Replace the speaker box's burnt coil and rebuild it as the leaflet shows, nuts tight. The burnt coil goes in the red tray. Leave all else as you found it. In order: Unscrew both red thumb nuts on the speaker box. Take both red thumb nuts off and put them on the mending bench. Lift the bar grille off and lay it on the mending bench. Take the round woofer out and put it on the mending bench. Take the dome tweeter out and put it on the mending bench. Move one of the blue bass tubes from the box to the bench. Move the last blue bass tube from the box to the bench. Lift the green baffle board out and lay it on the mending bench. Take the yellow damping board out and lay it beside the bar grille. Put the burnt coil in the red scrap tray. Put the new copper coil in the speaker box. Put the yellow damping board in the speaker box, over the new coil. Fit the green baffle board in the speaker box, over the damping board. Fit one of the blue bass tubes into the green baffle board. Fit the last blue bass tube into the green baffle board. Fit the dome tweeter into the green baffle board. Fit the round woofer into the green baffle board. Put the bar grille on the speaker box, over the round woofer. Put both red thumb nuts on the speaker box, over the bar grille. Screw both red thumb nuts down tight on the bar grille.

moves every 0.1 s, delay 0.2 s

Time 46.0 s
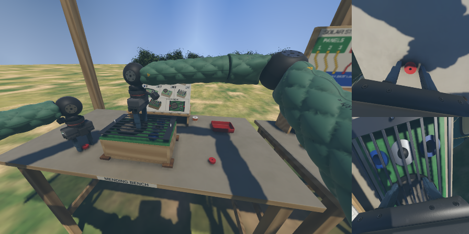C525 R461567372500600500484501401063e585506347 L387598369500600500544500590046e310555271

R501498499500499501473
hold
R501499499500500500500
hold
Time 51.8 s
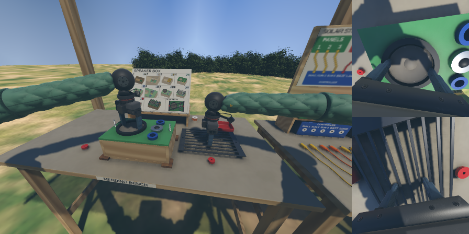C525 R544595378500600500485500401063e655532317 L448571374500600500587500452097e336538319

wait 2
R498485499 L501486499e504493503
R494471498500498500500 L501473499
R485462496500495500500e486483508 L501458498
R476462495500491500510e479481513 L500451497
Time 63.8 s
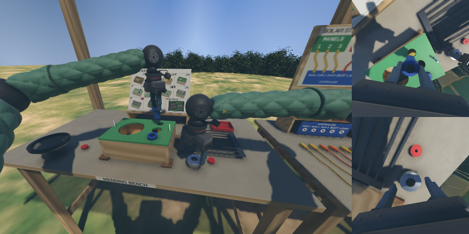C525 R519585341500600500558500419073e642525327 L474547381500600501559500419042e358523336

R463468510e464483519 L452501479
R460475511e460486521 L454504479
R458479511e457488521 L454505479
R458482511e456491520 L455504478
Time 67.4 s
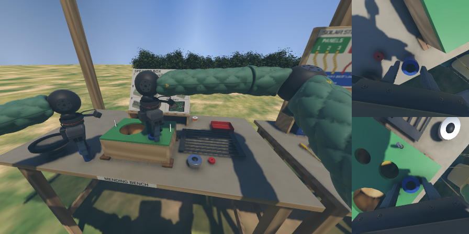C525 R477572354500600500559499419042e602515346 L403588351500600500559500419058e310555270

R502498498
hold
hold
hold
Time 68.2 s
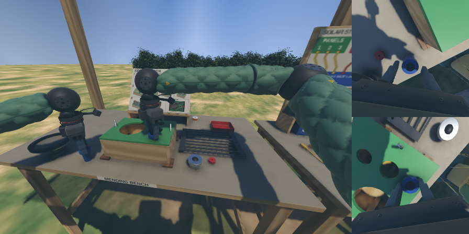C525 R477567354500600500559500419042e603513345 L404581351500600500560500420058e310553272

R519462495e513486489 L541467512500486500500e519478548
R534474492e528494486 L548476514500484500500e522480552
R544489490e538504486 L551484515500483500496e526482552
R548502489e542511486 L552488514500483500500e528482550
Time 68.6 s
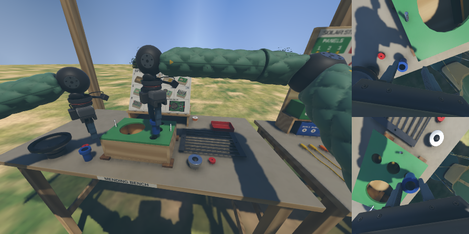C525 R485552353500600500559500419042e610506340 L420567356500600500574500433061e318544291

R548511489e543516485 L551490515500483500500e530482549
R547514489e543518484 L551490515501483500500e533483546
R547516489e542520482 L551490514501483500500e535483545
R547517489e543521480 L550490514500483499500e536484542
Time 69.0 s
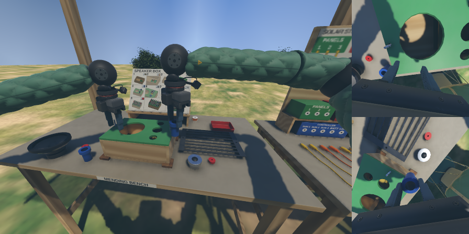C525 R505555348500600500559500419042e629511331 L441563363499600500589501454056e331535311

R548517489e543522477 L547491513500484499500e536486538
R547517489e542522475 L541493511501486500500e532488532
R546517489e541523472 L533494509501489500500e526491526
R545518489500501500500e540524471 L524494506500492500500e521494519
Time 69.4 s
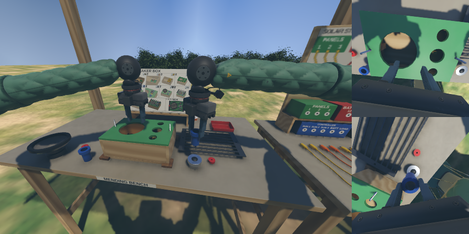C525 R525564343500600500559500419042e648519320 L461560369499600500597501477056e345528326

R546520489e539526468 L513496503500495499500e513498511
R544521490e536525467
R539524491e531526470
R532524493e524523475
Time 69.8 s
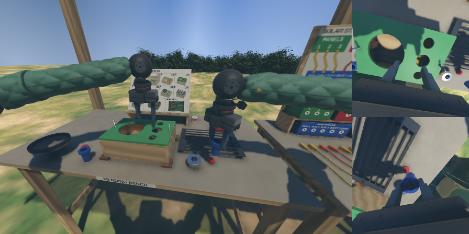C525 R544573339500600500559500419042e665528305 L467558371500600500599500485056e350525330

R523524494e518518481 L500499500
R515522496
R507518498
R502513499
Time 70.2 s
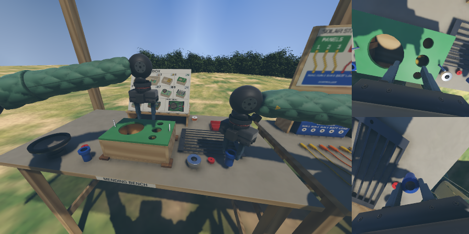C525 R555584337500600500559500419042e673536296 L467558371500600500599500485056e350526331

R499506499
hold
hold
hold
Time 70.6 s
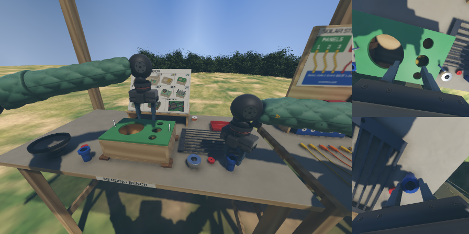C525 R555588337500600500559500419042e674539295 L467559371500600500599500485056e350526330

hold
hold
R499498499 L499499499
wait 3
L499512499
L499525499
L498530499
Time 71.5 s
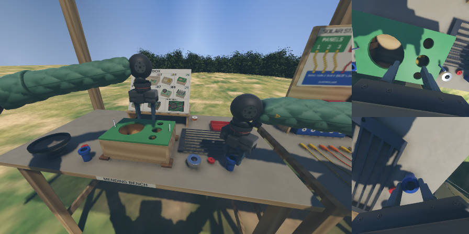C525 R555587337500600500559500419042e674538296 L467560371500600500599500485056e350527331

L499526500
L499519499
L500512499
L500505498
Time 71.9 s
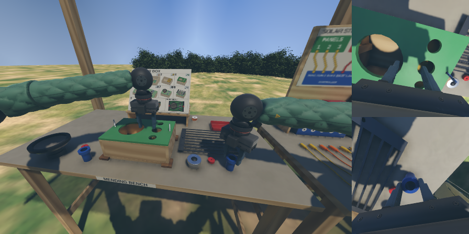C525 R555587337500600500559500419042e674538295 L467572371500600500599500485056e348532331

hold
hold
R500499499500500500516 L500498500500500500466
hold
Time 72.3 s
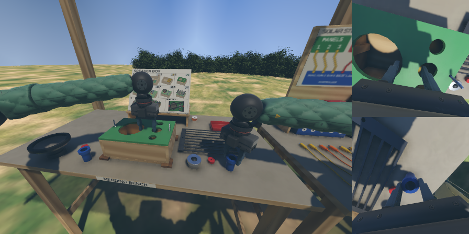C525 R555587337500600500559500419042e674538295 L467574371500600500599500485056e348533331

hold
hold
hold
hold
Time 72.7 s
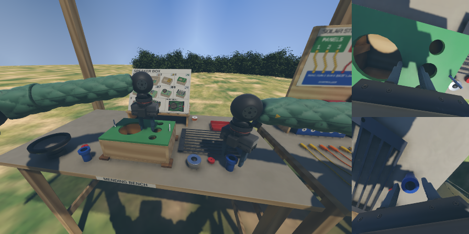C525 R555587337500600500559500419058e674538295 L467574371500600500599500485041e348533331

R497483500 L499487498e503494501
R492468502500502500500 L499474498e504488500
R481461506500505500500 L499460499e506485501
R469463511500509500472 L495453501e506484500
R459470516500512500500 L482455506e498487493
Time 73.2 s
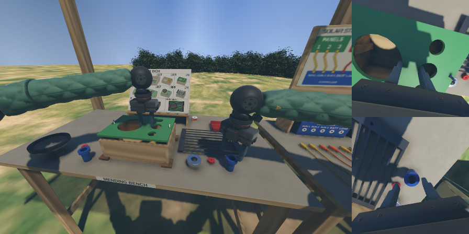C525 R552577338500600500556500417058e670533299 L467564371500600500599500485041e349529331

R454479518500513500500 L468467511e489496487
R450483519500514500500 L456478516e482504483
R450486518501514500500 L452490517e480509482
R450488519501514500500 L450496518e479513481
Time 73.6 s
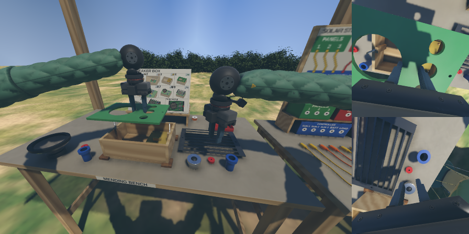C525 R533567346500600499539500408030e654522315 L455550376500600500599500484041e344525324

R452489519500514500500 L451501517e481513482
R453489519500514500500 L452503517
R452489518501514501500 L453503518
R452490518501514501500e452487524 L453504518
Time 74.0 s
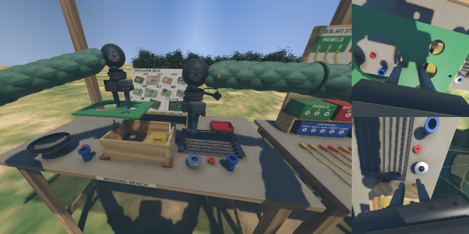C525 R512562355501600499518499402030e634513329 L434551384501600500599499484041e335531314

R453492519501514500500e451486521 L453504517
R452497519501515500500 L451504518
R454504518501514501500 L452506518
R464515514500511501500 L454510518e492509490
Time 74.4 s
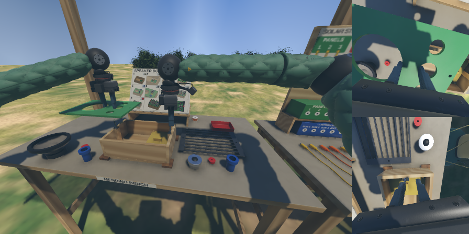C525 R491560364501600500496500400030e614507338 L413553392501600500599499484041e328536307

R477524509500507501500 L457516516e492510490
R488527505501504501500 L463524514e493513492
R497523501 L471535511e494516494
R501513498 L484543506e495515495
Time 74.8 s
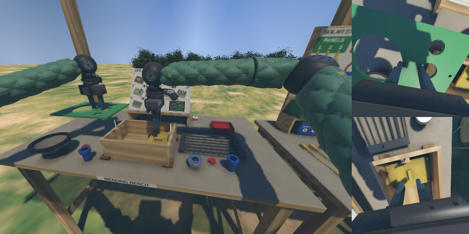C525 R479569369500600500484500401030e603510343 L394562400501600500599499484041e324541300

L494548501
R501498499 L501546499
L502543499
L502536499
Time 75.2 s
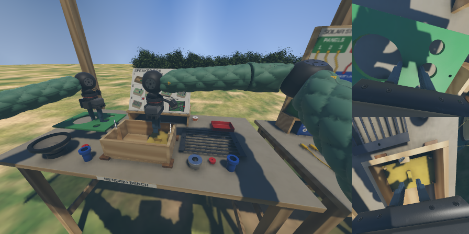C525 R479573369500600500484500401030e603511344 L389582402500600500599500485041e321547297

L501529499
L501521499
L501512499
L501505498
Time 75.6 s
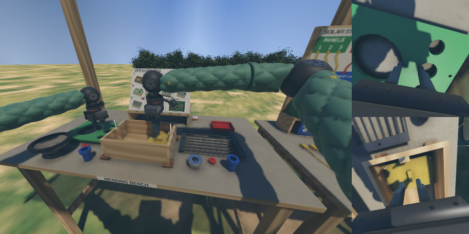C525 R479573369500600500484500401030e603511344 L389597402500600500599500485041e320552296

hold
L501497499
hold
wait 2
R502499499 L502497499
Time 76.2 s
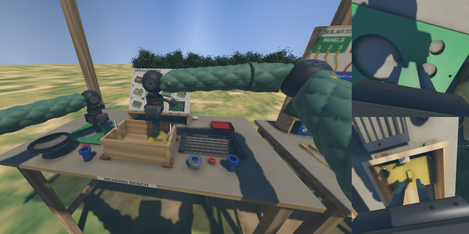C525 R479573369500600500484500401030e603511344 L389598402500600500599500485041e320553296

hold
L502497499
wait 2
R501511499
R501523499
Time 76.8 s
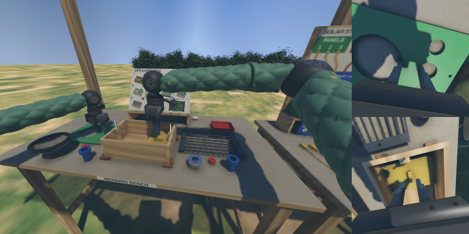C525 R479573369500600500484500401030e603511344 L390598402500600500599500485041e320553296

R501526499
R501521499500500500500e495512506 L501497499
R501517498 Le503496505
R501510498
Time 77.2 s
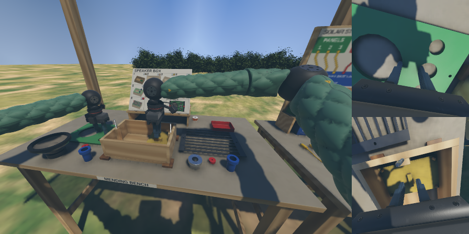C525 R479582369500600500484500401030e603516346 L390598402500600500599500485041e320553296

R501504499
hold
hold
R501499499500500500470 L501498499500500501515
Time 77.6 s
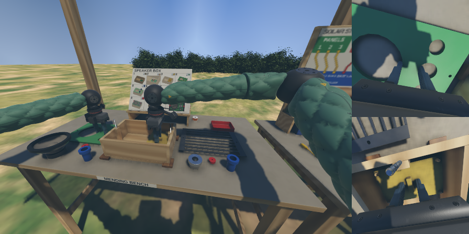C525 R479586369500600500484500401030e603517346 L390598402500600500599500485041e320551296

hold
hold
hold
R500498499
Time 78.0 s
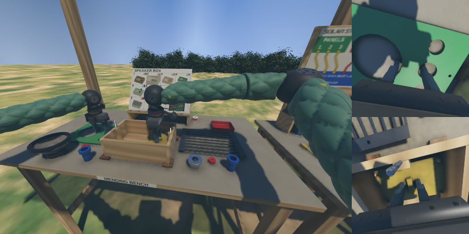C525 R479586369500600500484500401012e603517346 L390598402500600500599500485056e320551296

hold
hold
hold
R501486499 L501487499
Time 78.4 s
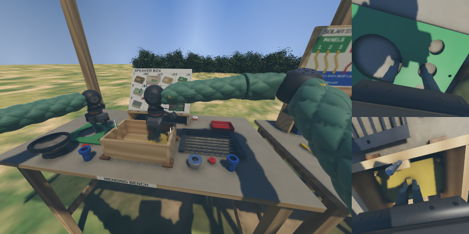C525 R479586369500600500484500401011e603517346 L390598402500600500599500485056e320551296

R501472499 L501476499
R501459498 L501471498
R501451498e496481494 L501473498
R501445499e494478493 L501476499
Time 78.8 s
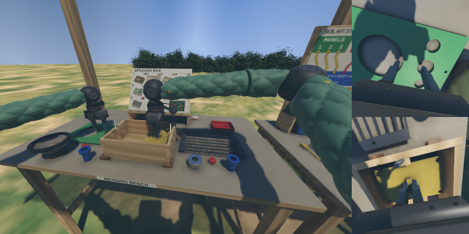C525 R479576369500600500484500401011e603513345 L390591402500600500599500485056e321549297

R503444499e496479492 L501481499
R515452497e507484490 L500489499
R529461495
R544478492
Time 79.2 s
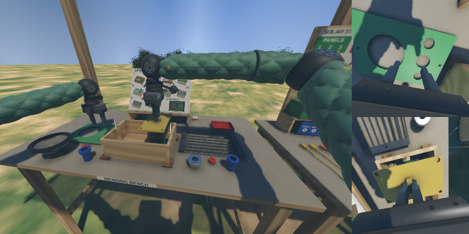C525 R482554369500600500484500401011e605503340 L390583402500600500599500485056e321548297

R552495491
R555506491e545513484
R554511492e544514482
R553513491
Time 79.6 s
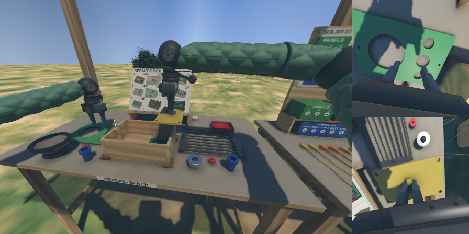C525 R502550365500600500484500401011e623504331 L390583402500600500599500485056e321548298

R552514491
R553514491
R554515491e543520474
R554515491e541519472
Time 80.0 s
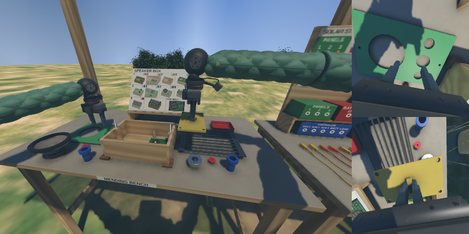C525 R524557362500600500484500401011e643512321 L389583402500600500599500485056e321548297

R553514491e539521471
R552514491e537523470
R552514491e535523468
R552514491e533522466
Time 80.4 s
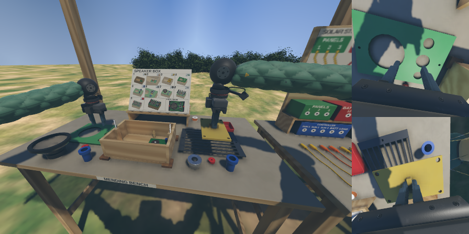C525 R547564358500600500484500401011e661520306 L389583402500600500599500485056e320548298

R552514492e532521464
R553515492
R553517491
R551520491
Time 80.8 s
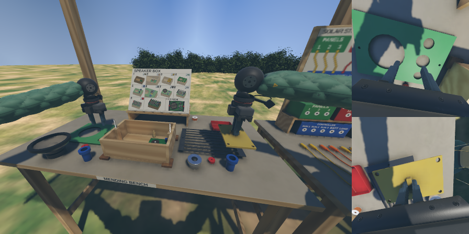C525 R569571355500600500484500401011e676530289 L389583402500600500599500485056e320548298

R547523492e521521464
R541527493
R535531494
R522531496
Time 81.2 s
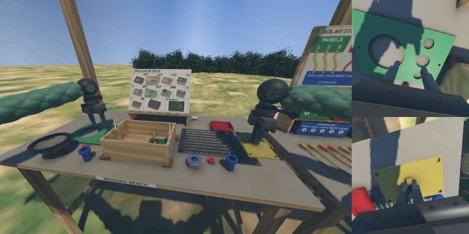C525 R589582352500600500484500401011e686540271 L389583402500600500599500485056e320548298

R512530498
R504522499
R501515499
R500506498
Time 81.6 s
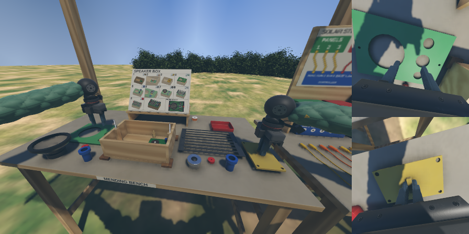C525 R596594351500600500484500401011e689546266 L389583402500600500599500485056e320548298

hold
R500499499
hold
hold
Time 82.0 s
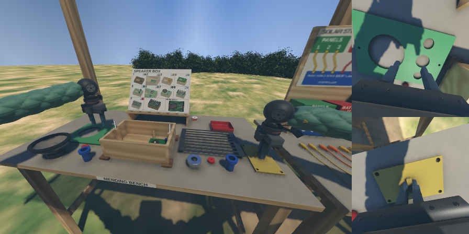C525 R596596351500600500484500401011e689547266 L389583402500600500599500485056e320548298

hold
L500499499
R500499500
L500499499
hold
R500499499
hold
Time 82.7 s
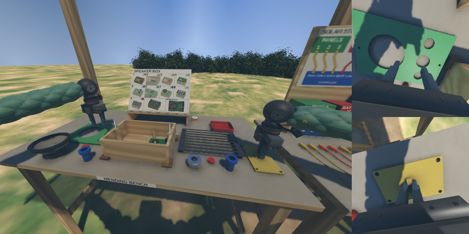C525 R596596351500600500484500401011e689547266 L389584402500600500599500485056e320548298

R500499499500500500519
hold
hold
hold
R499490499 L500498499
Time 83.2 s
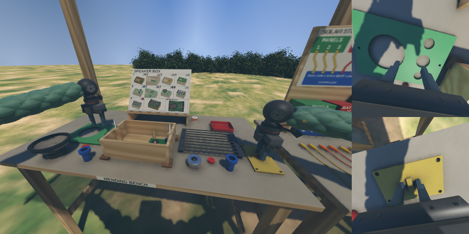C525 R595596351500600500484500401030e689547266 L389584402500600500599500485056e320548298

R496476499e496490508
R487466501e493485516
R474463503e487480528
R462467505500500500526e482479538
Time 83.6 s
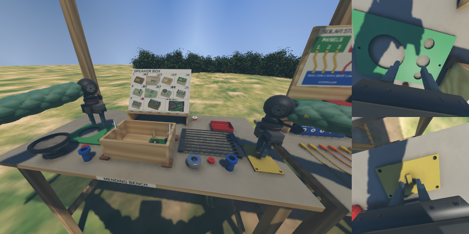C525 R593588351500600500484500401030e687543269 L389583402500600500599500485056e320548298

R454473506e477478544
R450479507e474477546
R449483507
R449486506
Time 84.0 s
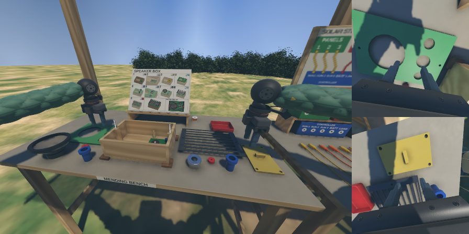C525 R574576355500600500484500401056e679533285 L389584402500600500599500485056e320548298

R448488506e466482545
R449488506e465482542
R448487506e461482542
R449488506e460485540
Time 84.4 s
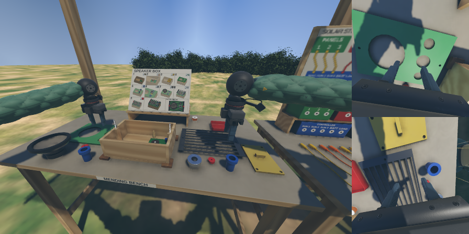C525 R552571358500600500484500401056e665524304 L389584402500600500599500485056e320548298

R449489507e460487538
R449488507e457488537
R449488507e455487535
R449488506e454488532
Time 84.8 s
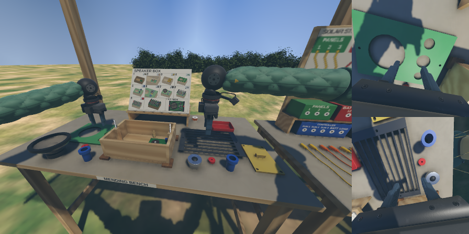C525 R529566361500600500484500401056e648517319 L389584402500600500599500485056e321548297

R449488506e452489530
R448488506e451490528
R448488507e450490526
R448491507
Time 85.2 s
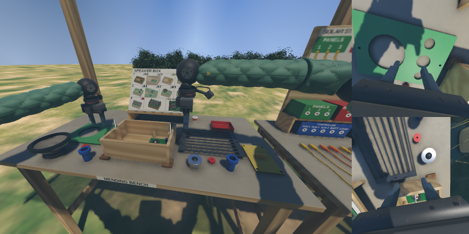C525 R507562365501600500484500401056e628510331 L389584402500600500599500485056e321548297

R447494507
R451504506
R457517505
R470529504e468514517
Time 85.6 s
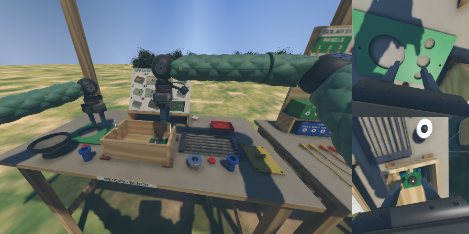C525 R484560368501600500484500401056e607507341 L389584402500600500599500485056e321548297

R486536501e483518513
R498534499e494519510
R501529499
R501518499
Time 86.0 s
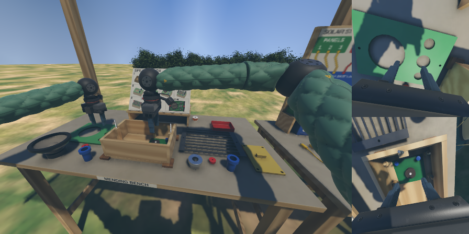C525 R476575369500600500484500401056e600513346 L390584402500600500599500485056e321548297

R500507499
hold
hold
hold
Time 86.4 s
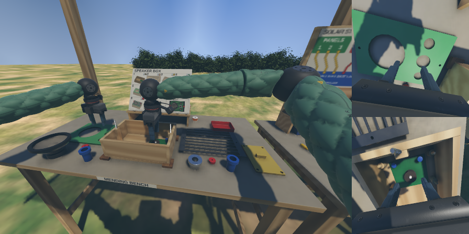C525 R476580369500600500484500401056e600515347 L389584402500600500599500485056e321548297

hold
hold
R502498498
hold
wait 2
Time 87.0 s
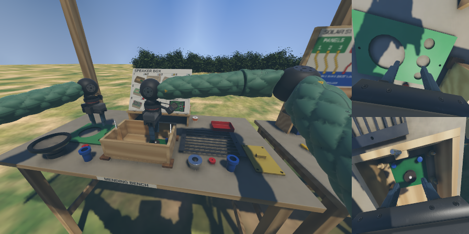C525 R476580369500600500484500401056e600515347 L389584402500600500599500485056e321548297

R501512499
R501525500
R501530500500499500500
R501525499
R500519498
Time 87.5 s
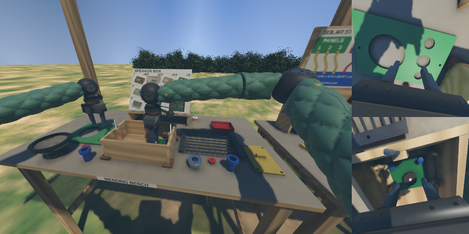C525 R476587370500600500484500401056e600520348 L389584402500600500599500485056e321548297

R501512498
R501504499
hold
R501499499500500500462
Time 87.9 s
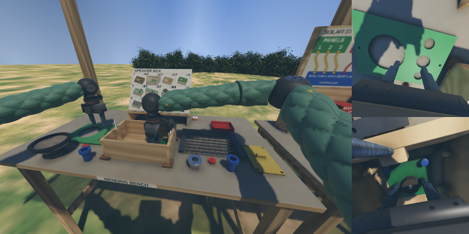C525 R476595369500600500485500401056e600523349 L389584402500600500599500485056e321548297

hold
hold
hold
hold
